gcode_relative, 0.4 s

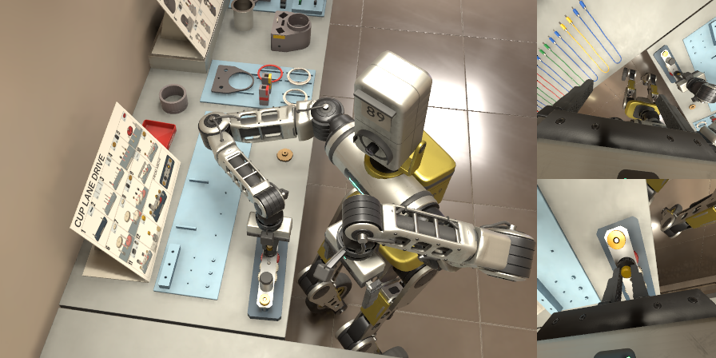R 312 -88 97, 0 0 -100, -74 67 0, 17. L 331 232 474, 0 0 -100, 0 -100 0, 110. Base. Camera 714 584 1482, -30 -50 -81, -85 52 -1

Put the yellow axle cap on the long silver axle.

T1 G91 G1 X-0.3 Y-0.1 Z-5.9 A0.0 B0.0 C0.0 S0.0
